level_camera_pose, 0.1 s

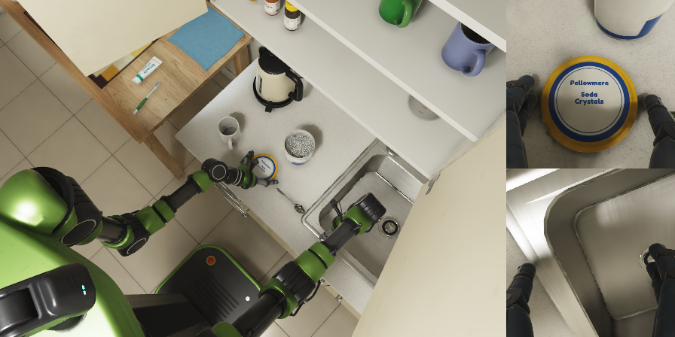R 218 1455 220, 2 100 9, 86 -6 51, 126, tips 0 -75 146, 12 74 147, -12 74 147. L -57 1471 442, 47 74 48, 67 6 -74, 126, tips 0 73 146, 12 -71 147, -12 -71 147. Camera 1489, -6 96 29, 100 6 0
R555864305502600509586494551126t500500500i500500500m500500500 L486868360547574548567506426126t500500500i500500500m500500500

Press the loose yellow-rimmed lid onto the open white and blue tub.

L486868360547574548567506426106t500489500i500511500m500511500
